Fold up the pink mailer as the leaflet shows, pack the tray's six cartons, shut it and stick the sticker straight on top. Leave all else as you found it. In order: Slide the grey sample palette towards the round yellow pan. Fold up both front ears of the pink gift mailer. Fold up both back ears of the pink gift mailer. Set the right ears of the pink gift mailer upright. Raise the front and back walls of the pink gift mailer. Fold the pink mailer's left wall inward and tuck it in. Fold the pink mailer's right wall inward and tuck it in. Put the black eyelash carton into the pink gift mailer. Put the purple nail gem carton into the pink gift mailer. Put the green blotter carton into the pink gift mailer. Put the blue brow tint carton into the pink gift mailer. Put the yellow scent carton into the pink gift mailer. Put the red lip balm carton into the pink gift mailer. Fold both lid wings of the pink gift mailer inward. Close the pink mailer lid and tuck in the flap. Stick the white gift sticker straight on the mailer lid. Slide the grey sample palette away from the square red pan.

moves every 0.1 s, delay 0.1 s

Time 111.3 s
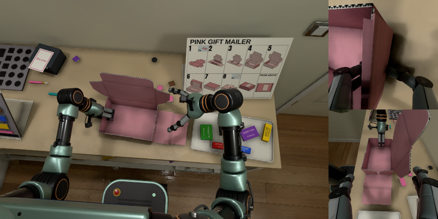C570 R509699324432572514510490599126t500425646i512574647m488574647e553685242 L435746333537593497408537510010t500513629i512487630m488486631e407694255

R456517482501507501500m500488500
R455519502501503499500t500509499i500490499m500489499
R453522513t500507500i500490500m500489500
R452523515499500498500t500506500i500489500m500489500
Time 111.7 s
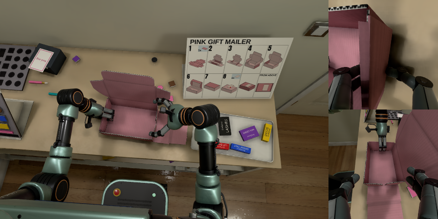C570 R491707320433571521518488598103t500439646i512559647m488558647e535694234 L435746332537593497408537510009t500513629i512487630m488486631e407694255

R458526511499500497500t500506500i500495500m500495500
R467529506500500497500t500506500i500496500m500496500
R481532502500500497500t500501500i500499500m500499500
R492531500500501497500i500496500m500495500
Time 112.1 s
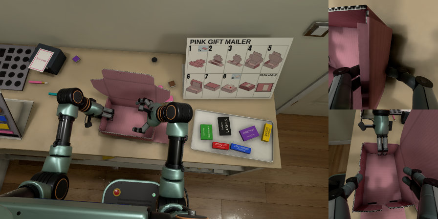C570 R474719325435573520518489598088t500446646i512552647m488551647e506696237 L435746333537593497408537510009t500513629i512487630m488486631e407694255

R498532500500501497500t500503500i500498500m500499500
R500532499499500497500t500501500i500499500
R500529499499500497500t500506500i500497500m500497500
R500525499t500501500i500499500m500499500
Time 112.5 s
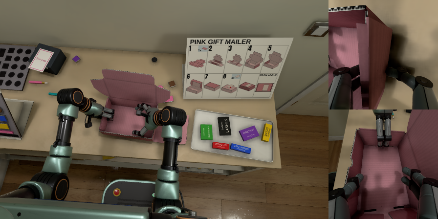C570 R473733325438576519517490598085t500447646i512550647m488549647e502696235 L435747333537593497408537510009t500513629i512487630m488486631e407694255

R500522498501501499500t500504500i500497500m500497500
R501518499t500501500i500501500m500502500
R500516499500500499500t500501499
R500514500
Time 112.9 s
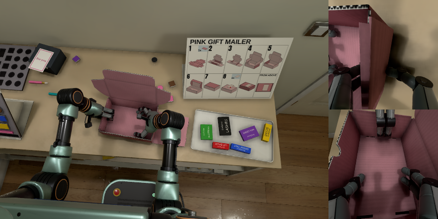C570 R473743325439577520518489598081t500450646i512548647m488548647e503696234 L435746333537593497408537510010t500513629i512487630m488486631e407694255

R500509503500498500500 L500499498
R501505505500495500500t500499500 L499499497500499499500
R502504507501493499500 L499499496500499498500
R503503507502493499500t500503501 L499499496500499498500
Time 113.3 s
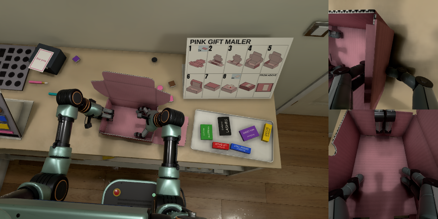C570 R473745326438577516513491599086t500446645i512549647m488549647e504696237 L435747332538593497408538509010t500513629i512487630m488486631e407694255

R503503504502495499500 L499499497
Rt500507502
Rt500508501
Rt500508501
Rt500509501
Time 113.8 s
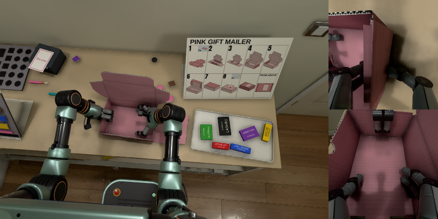C570 R473745328437577512508491599087t500445645i512549647m488549647e505695242 L435747331539592497408539508010t500513629i512487630m488486631e406694253

Rt500510501 L500498499499501496500t500499500m500503498
L500496499499502492500
Rt500511501 L499495499499502490500
L499495500499502489500
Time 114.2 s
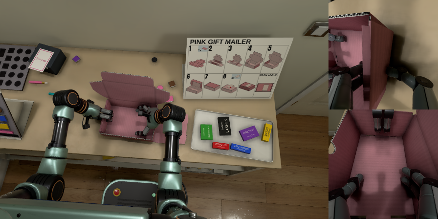C570 R473745328437577512508492599085t500446646i512549647m488549647e505695242 L435746331545589496411545510011t500514630i512487631m488486631e404694254

Rt500511500 L500494500499503488500m500502499
L501494500499503489500
Rt500510500 L500495500499502489500
L500495500499502489500
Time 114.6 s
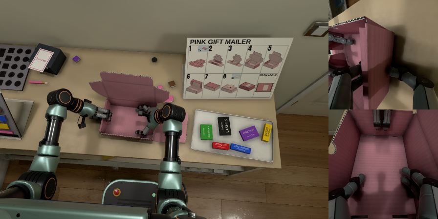C570 R473745328437577512508491599082t500450645i512549647m488549647e505695242 L435745331558581492420559512013t500516630i512486632m488486632e397694256

L500495500
L500496500500501497500
hold
Rt500507501
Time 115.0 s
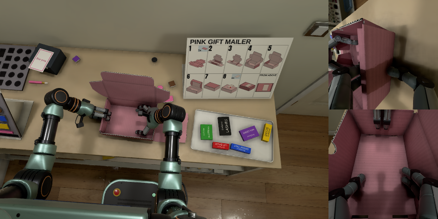C570 R473745328437577512508491599082t500451645i512549647m488550647e505695242 L435744331564576490425565513015t500516630i512484633m488485633e394694257

L501497499
R503505500 L502498499 B500501500
R505505500 L505498499 B500504500
R508505500 L508498499 B500507500
R511505499t500506500 L510497498 B500509500
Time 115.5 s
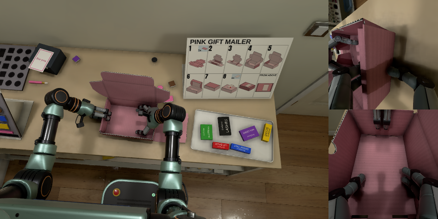C570 R474745328437577512508491599082t500450646i512549647m488549647e505696242 L436744331564576490425565513015t500517630i512485633m488485632e393694257

R512504499 L512497498 B500511500
R514505499 L514498498 B500513500
R516505499 L515498498 B500515500
R516504499 L516498498 B500515500
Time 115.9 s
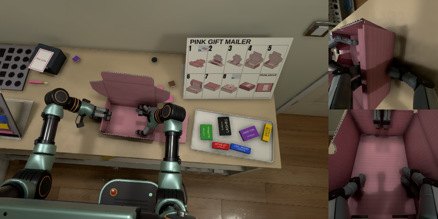C570 R474745328437577512508491599082t500450645i512549647m488549647e505696242 L436744331564576490425565513015t500517630i512485633m488485632e393694258

R516504499 L515498498 B500514500
R516504499t500505500 L515497498 B500514500
R514504499 L514498498 B500513500
R512504499 L512498498 B500511500
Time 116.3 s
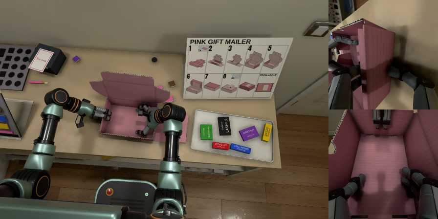C570 R474745328437577512508491599082t500450645i512549647m488549647e504696242 L436744331564576490425565513015t500517630i512485633m488485632e391694258

R510504499t500505501 L509498499 B500509500
R507504499 L507498499 B500506500
R504504499 B500503500
hold
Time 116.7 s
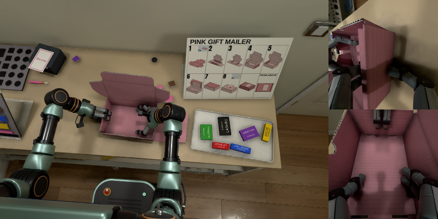C570 R473745328437577512508491599082t500450645i512549647m488549647e504696242 L435744331565576490425565513015t500517630i512485633m488485632e391694258

hold
R500499499500500500500 L500499499500500500500
R499499499
R491494496502503500500t500503500 L500499499
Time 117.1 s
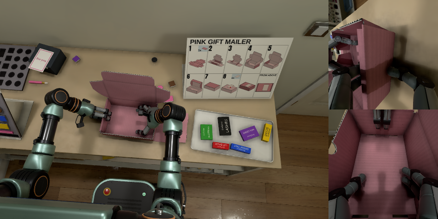C570 R474744328437577511508493599079t500453646i512549647m488550647e504696242 L436744331564576490425565512015t500516630i512484633m488485632e391694258

R483490491503506500500t500501500
R476490492503505504500t500499500
R470493496503502510500t500496500
R468498501503500514500
